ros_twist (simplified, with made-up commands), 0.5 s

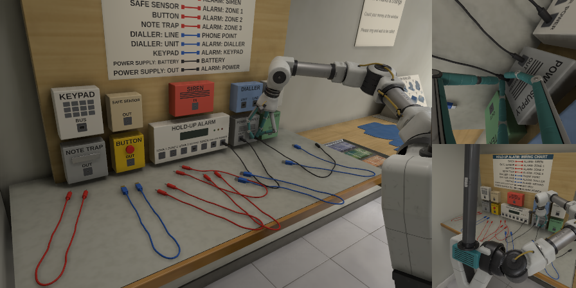R 714 -200 54, 31 -5 -95, 94 -14 32, 13, tips 0 -19 167, 10 1 200, -10 0 200. Base. Camera -26 717 495, 67 -63 -39, -67 -74 5

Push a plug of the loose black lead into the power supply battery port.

twist: {linear: {x: -0.001, y: -0.001, z: 0.001}, angular: {x: 0.00, y: 0.00, z: 0.00}}
gripper: {position: 0.000}
thumb: {thumb_x: 0.000, thumb_y: 0.000, thumb_z: 0.000}
index: {index_x: 0.000, index_y: 0.000, index_z: 0.000}
middle: {middle_x: 0.000, middle_y: 0.000, middle_z: 0.000}
cmd_vel: {linear: {x: 0.000, y: 0.000}, angular: {z: 0.000}}
